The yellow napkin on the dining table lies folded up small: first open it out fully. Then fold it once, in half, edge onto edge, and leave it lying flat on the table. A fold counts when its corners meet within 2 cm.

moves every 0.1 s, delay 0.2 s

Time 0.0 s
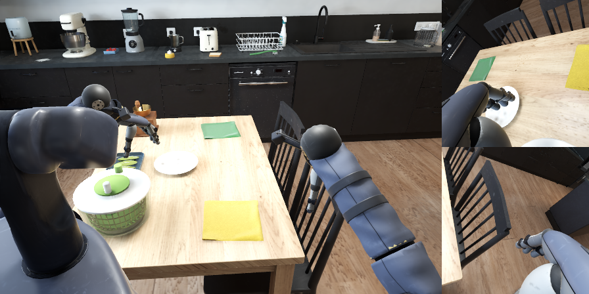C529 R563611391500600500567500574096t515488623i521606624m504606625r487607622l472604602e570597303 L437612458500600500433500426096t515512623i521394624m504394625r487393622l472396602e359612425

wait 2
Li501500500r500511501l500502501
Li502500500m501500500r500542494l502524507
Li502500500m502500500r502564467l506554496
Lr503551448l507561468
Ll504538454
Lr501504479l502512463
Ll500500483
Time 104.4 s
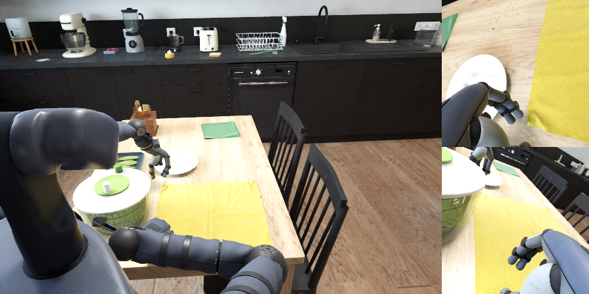C529 R451663403489596527548481586031t515524624i523570625m506570625r490541566l479539560e523628353 L439664493485597482429477434031t515477625i523431626m506431626r490460566l479460559e370599433

R495511497491494493500t500501500i500499500m500499500r500499500l500501500e492500505 L504510495507514490500
R494511497491494493500t500505500i500497500m500498500r500500499l500500499e490508502 L503510495507514491500m500499500
R494510497492494494500t500508498i500496499m500496499r500500497l500500497e490513499 L502509496507513491500
R497506498496496497500t500497501i500500501m500500501r500500501l500500501e495509498 L501505498
Ri500502501 L501501499502502498500
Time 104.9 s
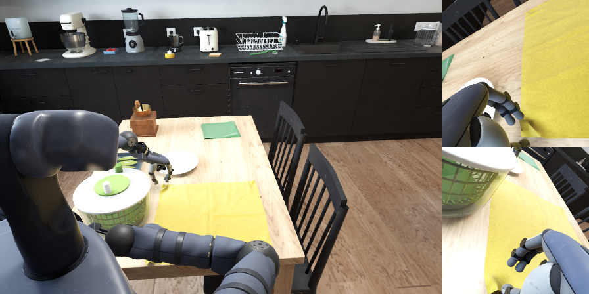C529 R449669401499599512536489593023t515529624i523567625m506567624r490540565l479539559e519628355 L441669491498600497413497451027t515474625i523433626m506433625r490460566l479460559e364602430

R501500500500500500500r500500502l500500502
Rm500501500 L500500500
hold
R500500500
R501504500 L500504499499498501500
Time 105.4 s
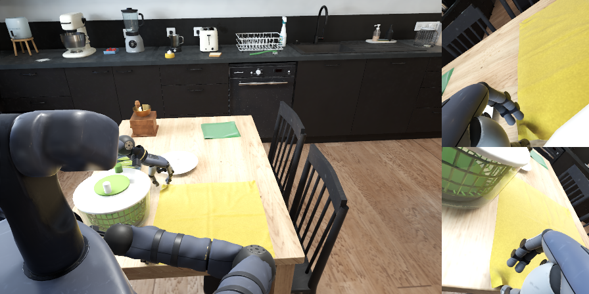C529 R448671400502600507531493595025t515527625i523567626m506567626r490540566l478539559e518630355 L442670491504600503409505459027t515474625i523433626m506432625r490460566l479460559e362602429

R501509500 L500508499499496501500
R501510500e500508496 L501510500499496501500
R501509500e499511495 L501509500499496502500
R500508499e499513494 L500508500499496502500
R500506499e498511495 L500506500500497501500
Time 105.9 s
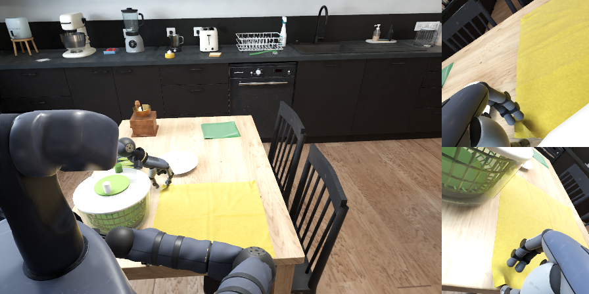C529 R448674400502600507531493595026t515526625i523567626m506567625r490540566l478539559e518632354 L442673491503600501411503455027t515474625i523433626m506432625r490460566l479460559e363603429

R500503500e499506497
Re500502499
hold
hold
Rt500507500i500494500m500495500 Lt500494500i500505500m500504501
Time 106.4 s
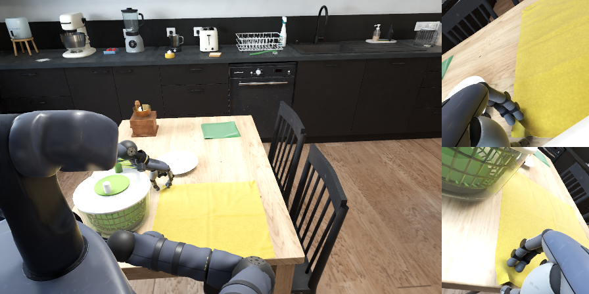C529 R448676400502600507531493595026t515526625i523567626m506567625r490540566l478539559e517636352 L442676491501600501412501452026t515474625i523433626m506432625r490460566l479460559e364603430

R500500501 L501501501
R501500502i500494500m500495500 L502501501t500494500i500506500m500505500
R501501503t500507499i500493499m500495500 L503501501t500494500i500506500m500506500
R502501503t500502499i500494499m500495500 L504501502t500494500i500506500m500506500
R502501504t500502499i500494500m500495500 L504501502t500493500i500506500m500506500
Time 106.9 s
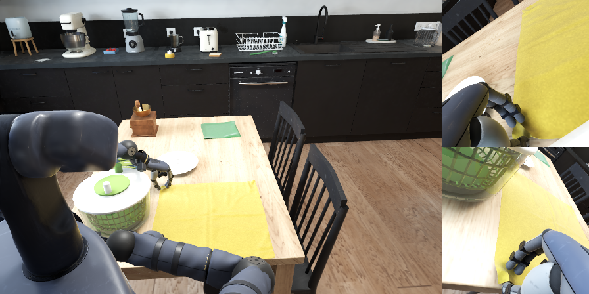C529 R448676400502600507531493595017t515531625i523562626m506563625r490540566l478539559e517636352 L442676491501600501412501452019t515470625i523437626m506436626r490460566l479460559e364603430

R503501505i500496500m500495500 L504501502t500493499i500506499m500506499
R502501504i500495500m500495500 L503501502t500493499i500506499m500506499
R503501504i500494500m500495500 L503501502t500493500i500506500m500505500
R503501504m500495500 L502500502t500494500m500505500
Ri500495499m500495500 Lt500494500i500505499m500505500
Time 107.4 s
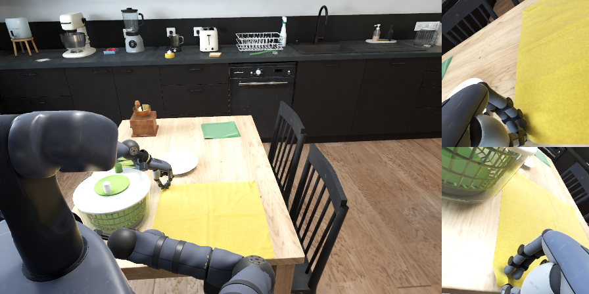C529 R448676402502600506531493595012t514527625i524554625m506555625r490540566l478539559e518636352 L444676492501600501412501452000t515461625i524447625m506446625r490460566l479460559e365604431

Rm500494500 L501501501t500494499
Rt501513497i499497499m500498498 Lt500492497i499504498m500503498r500500499
Rt501520495i498495498m499496497r500500497l501500498 Lt501484495i498507498m499507497r500500497l500500497
Rt502524493i498494497m499495496 Lt502480493i497507497m499509496
Rt502523494r500500497l501500497 Lr500500497
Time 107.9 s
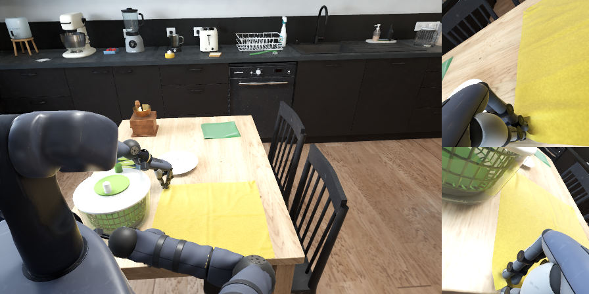C529 R449676402502600506531493595007t515525626i524547625m506547625r490540566l478539559e518635352 L444676492501600501412501452000t515458626i524453625m506450626r490460566l479460559e366604431

Rm500498499r500500497 Lr500500497l501500498
Rr500500497l501500498 Lr500500497l501499498
Rr500500497l500500498 Lr500500497l501499498
Rr500500497l500500498 Lr500500497l500500498
Rl500500498 L501502501l500500498
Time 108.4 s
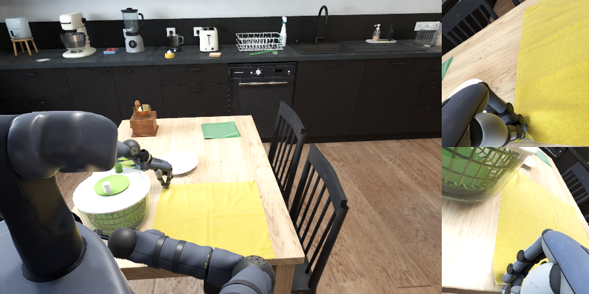C529 R448676402501600506531494595000t514528625i522542622m506543622r490540561l479539556e518636352 L444676492501600501412502452000t514456625i523452625m506451626r490460561l479460555e366604431

Rr500501498l500501498 L501502502r500499497l500500498
R503501505r500501498l500501498 Ll500499498
hold
Rt502521494r499501499l500501499 Lr499499499
Rl500501499 Ll500499499
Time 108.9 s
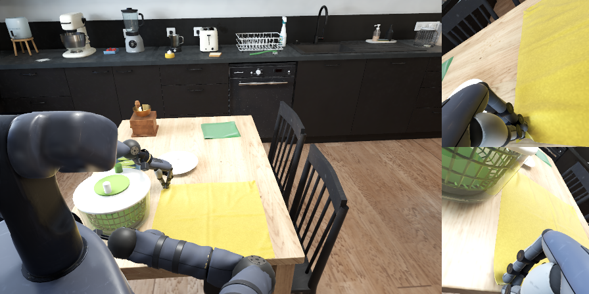C529 R448676402501600506531494595000t514529625i522542622m506543622r491541558l479540553e518636352 L444676492501600501412502452000t514456625i523452625m506451626r490460557l479459552e366604431

R502500503r499501499 L500501501r500498499
R502499500r500502499 L500500501
R501497500 L501497501r500498499
R501494500 L501495501e501495501
R501491502m500499500 L500493500
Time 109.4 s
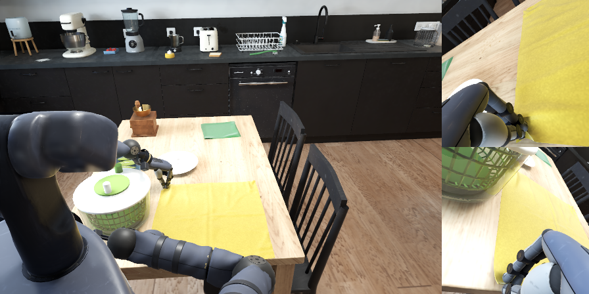C529 R448676401502600506531494595000t514530625i522542622m506543622r490542556l478541551e518636352 L444676492501600501412501452000t514456625i523452625m506451626r490458556l478458551e366604431

R501491502e499498502 L500491500
R501493502t502509497i499498499m500500501e499500502 L500493500
R500496501t501506498i500499500m500501501e499500501 L500496500
Rr500500501 Lt501500499i501498500m500499499r500501502l500501501
Rl500500501 Lr500502505l501502504
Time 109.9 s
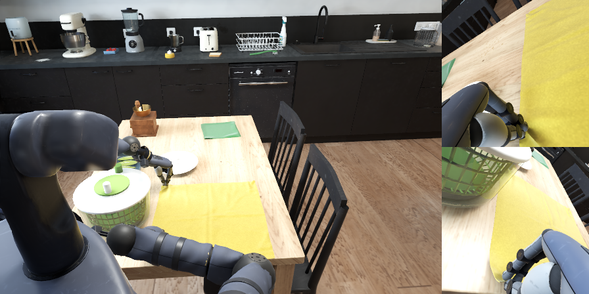C529 R449672402502600507531493595000t514536624i523545623m506545623r490543556l478541551e518634353 L444672493501600501412502452000t514456625i523452625m506451626r490457556l478458551e366603431

Ri499498499r500499501 Li500499500m500499499r500502507l501502506
Lt500496499i499501500m500502499
Rm500499500r500500501 Lt500496499
L500499499m500502499
Rt501506499 Lt500498499m500501499l500500501
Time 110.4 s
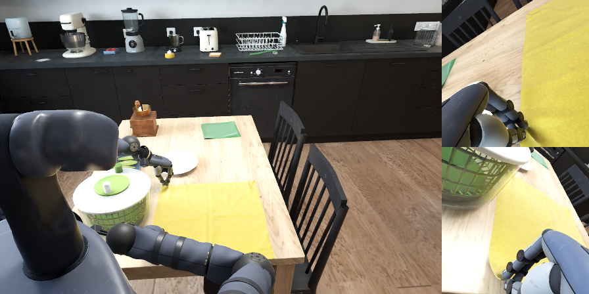C529 R449672402502600507531493595000t515536624i524546624m506546624r490542557l478541552e518634353 L444672493501600501412501452000t515457625i524449626m506449625r490459562l479460556e365602431

Lr500501501
Lt500497499
hold
hold
hold
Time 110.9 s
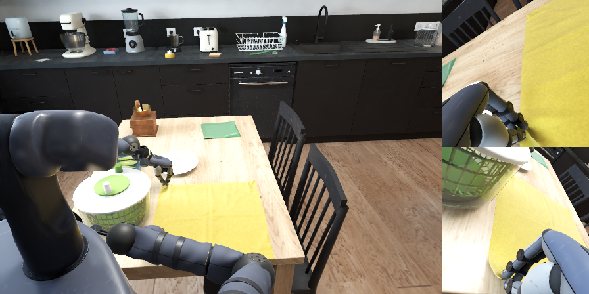C529 R449672402502600507531493595000t515537624i524546624m506546624r490543558l478541552e518634353 L444672492501600501412501452000t515458625i524450626m507449625r490460564l479460558e365602431

Lt501497498
hold
hold
Lt501495499i500502499m499501500r500499499l500500499
hold
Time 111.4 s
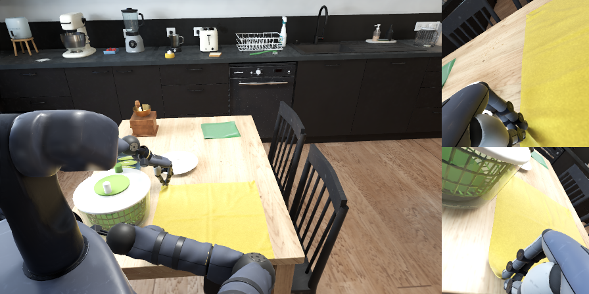C529 R449672402502600507531493595000t515537624i524546624m506546624r490543558l478541552e518634353 L444672492501600501412501452000t515458624i524450626m507449625r490460564l479460558e365602431

L500500500500504500500t501500499i500497500m500497500l501500500
L500500500499507501500t500508500i501490501m500491500r500500502l500500501
L500501501499509501500t500512500i501490500m500487501l500501502
L500500501500509500500t500511500i500490500m500490500l500500502
L499501500500509500500m500495500r500500502
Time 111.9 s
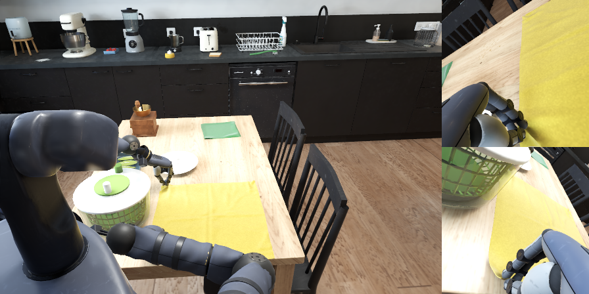C529 R449672402502600507531493595000t515537624i524546624m506546624r490543558l478541552e518634353 L444672492501600500410501456000t515459624i524447626m506446625r490459563l479460557e366603431

L499501500500509501500t500502500i499497500r500501501l500500501
L500501501500509501500
L500501501500507500500
L500505500500504500500
L500508499
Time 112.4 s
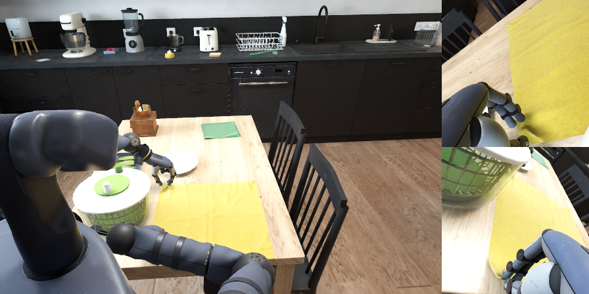C529 R449672402502600507531493595000t515537624i524546624m506546624r490543558l478541552e518634353 L444673493500600500404500472018t515469624i524437626m506437625r490460566l478461560e369604432

L500508499
L500505500500500500500
L500503500
hold
hold
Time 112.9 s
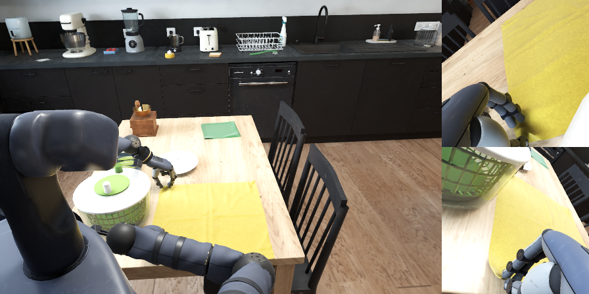C529 R449672402502600507531493595000t515537624i524546624m506546624r490543558l478541552e518634353 L444676493500600500403500476018t515469624i524437625m506437625r490460566l478461560e370605433

Lm501501500
hold
L499501500500500499500
L499501500501500497500
hold
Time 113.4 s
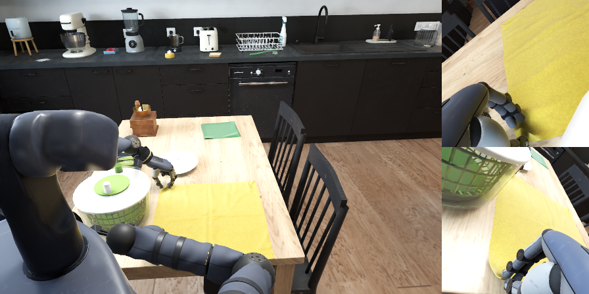C529 R449672402502600507531493595000t515537624i524546624m506546624r490543558l478541552e518634353 L444676493500600500403500476017t515469624i524437625m506437625r490460566l478461560e370606433

hold
hold
Lt500497501i500505500m499505500
hold
L500501500500500499500t500496500i500506500m500505500
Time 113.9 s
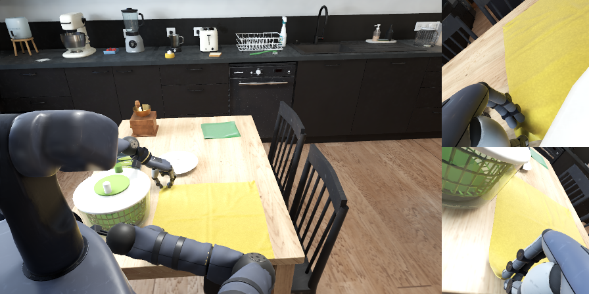C529 R449672402502600507531493595000t515537624i524546624m506546624r490543558l478541552e518634353 L444676493502600501403502476017t515469624i524437625m507438625r490460566l478461560e369606432

Lt500493500i500506500m500505500
Li500506500m500505500
Lt500494500i500506500m500506500
Lt500493499i500506499m500506499
Lt500492499i500506498m500506499
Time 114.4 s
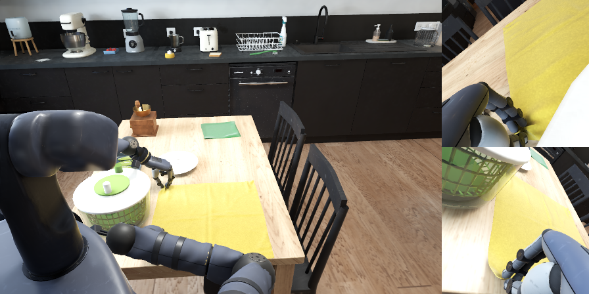C529 R449672402502600507531493595000t515537624i524546624m506546624r490543558l478541552e518634353 L443676493503600501403503476005t515464625i524444626m506444626r490460566l478461560e369606432

Lm500505499
Lt500495499i499501500m500501500
Lt501490497i498503500m499504498r500500499l501500499
Lt501485494i497506498m499507496r500500497l501500497
Lt501482493i498508497m499509495
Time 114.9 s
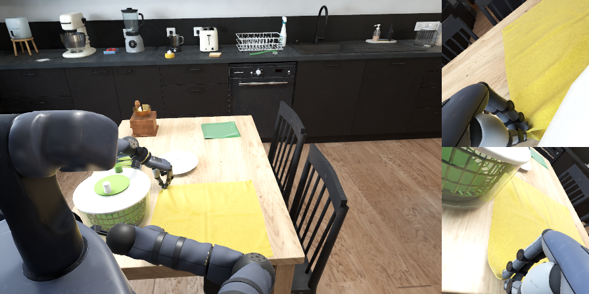C529 R449672402502600507531493595000t515537624i524546624m506546624r490543558l478541552e518634353 L444676493503600501403503476000t515460626i525451625m507450626r490460566l478461560e369606432

Lr500500497l501500497
Lm499506497r500500497l501500498
Lr500500497l500500498
Lr500500497l500500498
Lr500500497l500500498
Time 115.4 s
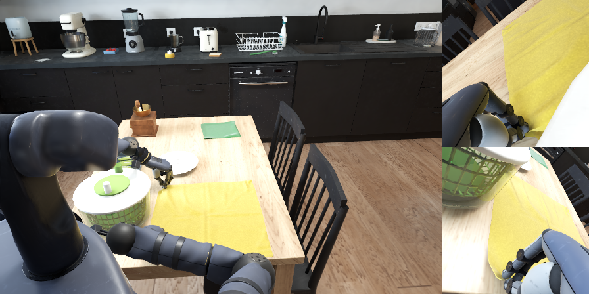C529 R449672402502600507531493595000t515537624i524546624m506546624r490543558l478541552e518634353 L444676493503600501403503476000t515456624i524453625m506452625r490460562l479461556e369606432

Ll500499498
Lr500499498l500499498
hold
Ll500499499
Lr499499499l500499499
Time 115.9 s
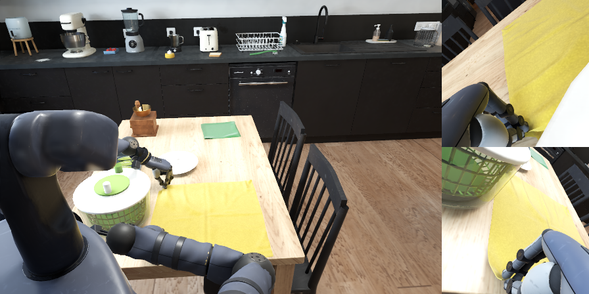C529 R449672402502600507531493595000t515537624i524546624m506546624r490543558l478541552e518634353 L444676493503600501403503476000t515456624i524453625m506452625r491460558l479460553e369606432

hold
Lr499499499l500499499
L501500500r500498499
L501497500
L501493500
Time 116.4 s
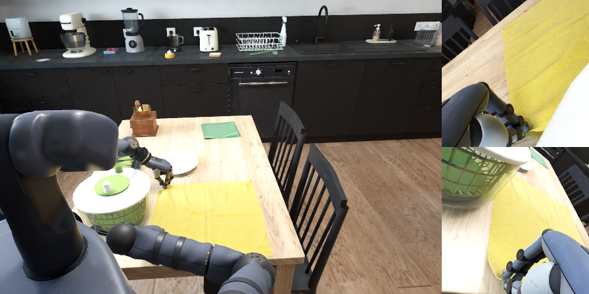C529 R449672402502600507531493595000t515537624i524546624m506546624r490543558l478541552e518634353 L444676493503600501403503476000t515456624i524453625m506452625r490459557l478459551e369606432

L501489500e500493501
L501488500
L501492500
hold
Lt501499500i499499500m501499500
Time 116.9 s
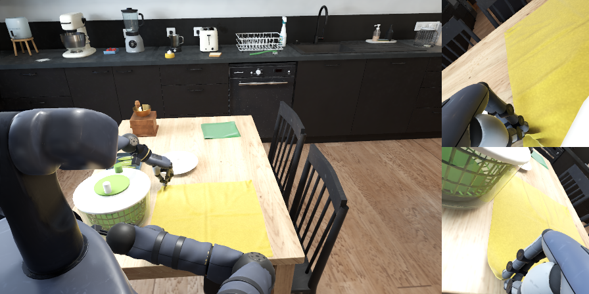C529 R449672402502600507531493595000t515537624i524546624m506546624r490543558l478541552e518634353 L444672493503600501403503476000t515456624i524453625m506452625r490457556l478458551e368604432

Li499498500r500501504l501501503
Li499498500r500502506l501502505
Lt501497499i500499500r500502506l501502506
Lt501498499i500499500r500501504
Lt500499499i501498500m499500500r500500503l500501503
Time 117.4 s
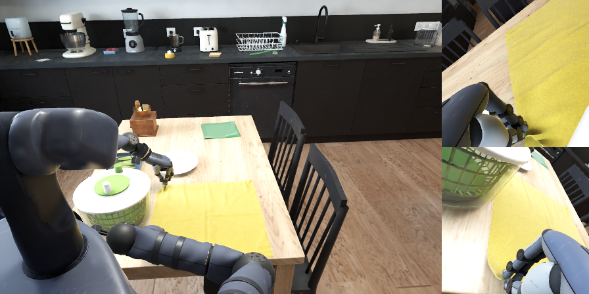C529 R449672402502600507531493595000t515537624i524546624m506546624r490543558l478541552e518634353 L444671493503600501403503476000t515457625i523452625m506450625r490459559l479459553e368604432

Lr500500502
Lt500498499
hold
hold
Lt500498499l500500499
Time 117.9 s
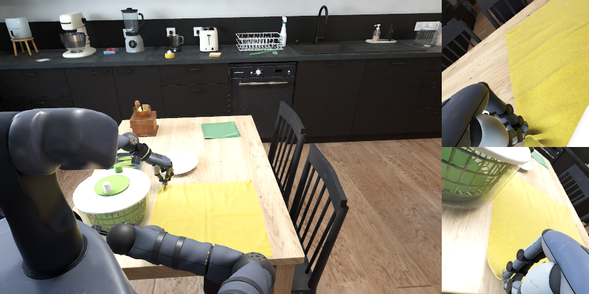C529 R449672402502600507531493595000t515537624i524546624m506546624r490543558l478541552e518634353 L444672493503600501403503476000t514458624i524452625m506450625r490460564l479461558e368604432

Li501497500r500500499
hold
hold
Lr500500499
Ll501499499
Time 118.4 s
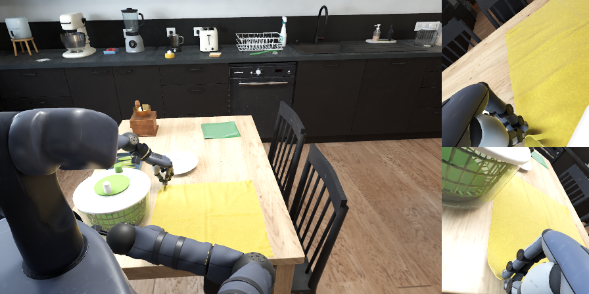C529 R449672402502600507531493595000t515537624i524546624m506546624r490543558l478541552e518634353 L444672493503600501403503476000t514458624i524452625m505450625r490460564l478461558e368604432

hold
Lt499498499m500499500
hold
Lr500500499
Lt500497499l500500499
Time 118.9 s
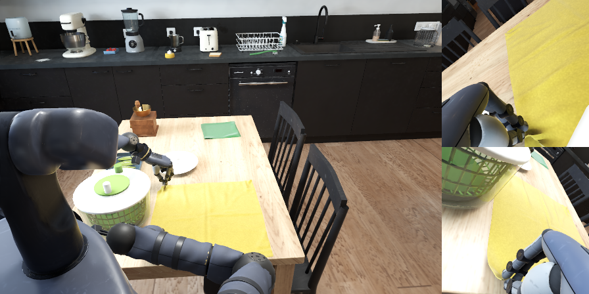C529 R449672402502600507531493595000t515537624i524546624m506546624r490543558l478541552e518634353 L444672493503600501403503476000t514458624i524452625m505450625r490460563l479460557e368604432

L501500499t499498499i502494502m499499500
L503500499500500501500t499505500i503490502m500493501r500500501l500500501
L504500499t499516501i502482502m500483502r500500502
Lt499521501i502480501m500485501l500501503
L501501499i501485499m500486500r500500502
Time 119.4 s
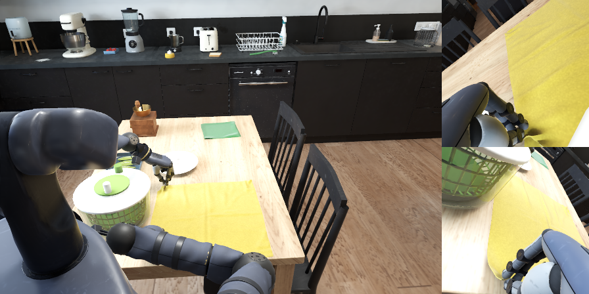C529 R449672402502600507531493595000t515537624i524546624m506546624r490543558l478541552e518634353 L445672493503600501403503476000t514457623i525448626m505448625r490460562l479460556e369604432

L500502499i499492498r500500502l500500502
L500503500t501502500m501496500l500500501
L500503500i498500499
L500503500
L500503500m500501499
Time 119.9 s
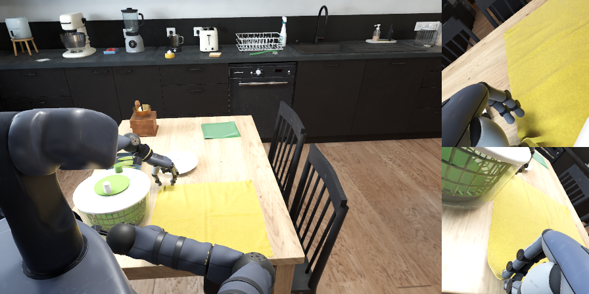C529 R449672402502600507531493595000t515537624i524546624m506546624r490543558l478541552e518634353 L445672493502600501403502476034t513478624i526429626m505429626r490460565l479461559e369604433

L500504500t501499500
L500505500i499501500m500501499
L500505500
L500504500
L500503499
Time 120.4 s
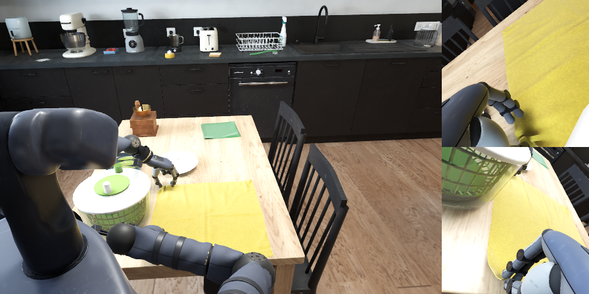C529 R449672402502600507531493595000t515537624i524546624m506546624r490543558l478541552e518634353 L445674493502600501403502476033t514477624i524429625m506430625r490460566l479461560e370605433

hold
hold
L500501500
Lt501499500
Lt501496500i500505500m500504500
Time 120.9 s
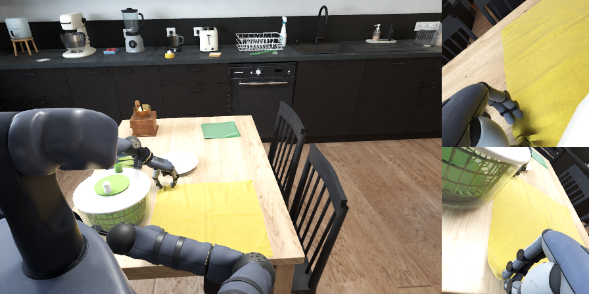C529 R449672402502600507531493595000t515537624i524546624m506546624r490543558l478541552e518634353 L445676492502600501403502476032t514477624i524430625m506430625r490460566l479461560e370605433

hold
Lt501496500i500505500m500504500
Lt500496500i500505500m500504500
Li500505500m500504500
Lt500496500i500505500m500504500
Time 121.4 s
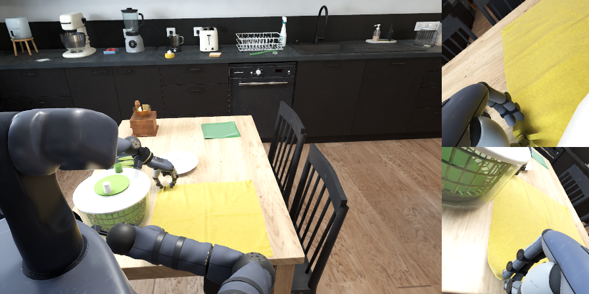C529 R449672402502600507531493595000t515537624i524546624m506546624r490543558l478541552e518634353 L445676492502600501403502476024t515474624i524435625m506434625r490460566l479461560e370605433

Lt500496500i500506500m500504500
Lt500496500i500506500m500504500
Lt500496500i500506500m500504500
Lt500495500i500506499m500504500
Lt500495500i500506499m500504500
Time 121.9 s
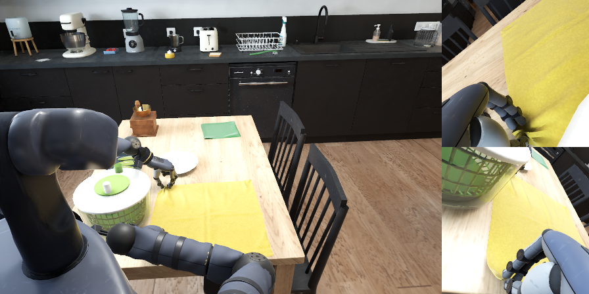C529 R449672402502600507531493595000t515537624i524546624m506546624r490543558l478541552e518634353 L445676492502600501403502476013t515469624i524443626m506440625r490460566l479461560e370605433

Lt500495500i500506499m501504500
Lt500495500m501504500
Lt500494500i500504499m500505500
Lt500494499m500505500
Lt500492499m500505500
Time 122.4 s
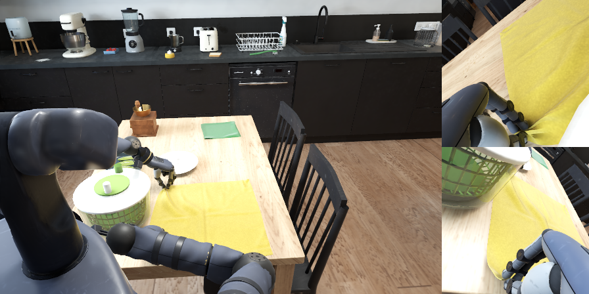C529 R449672402502600507531493595000t515537624i524546624m506546624r490543558l478541552e518634353 L445676492502600501403502476001t515464625i524450625m507446625r490460566l479461560e370605433

Li499501500
Lt501490497i498502499m499504498l500500499
Lt502484495i497506498m499507496r500500497l501500497
Lt502480493i497508497m499509495
Lr500500497
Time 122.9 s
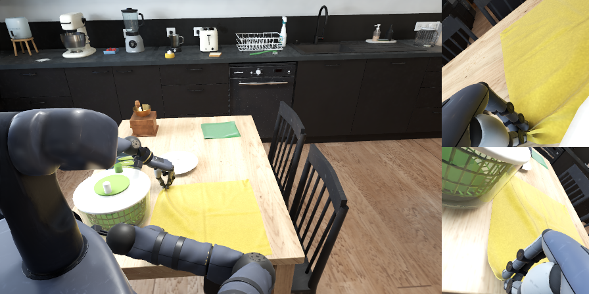C529 R449672402502600507531493595000t515537624i524546624m506546624r490543558l478541552e518634353 L445676492502600501403502476000t514463626i525451625m507449627r490460566l479461560e370605433

Lr500500497l501500497
hold
Lr500500497
L501502500r500500497l500500498
hold
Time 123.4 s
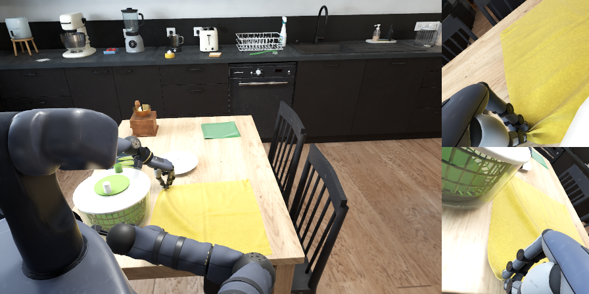C529 R449672402502600507531493595000t515537624i524546624m506546624r490543558l478541552e518634353 L445676492502600501403502476000t515462625i524451625m508449626r491460561l479461555e370605433

L502502500r499499497l500499498
hold
L502502501l500499499
Lr500499499l500499499
L502502500
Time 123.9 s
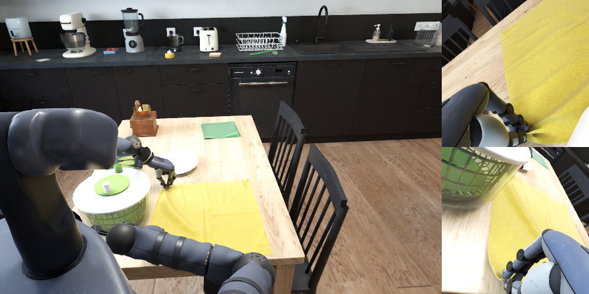C529 R449672402502600507531493595000t515537624i524546624m506546624r490543558l478541552e518634353 L446676493502600501403502476000t515462625i524451625m508449626r490459557l479460552e370605433

Lr500498499l500499499
L501502500
hold
hold
hold
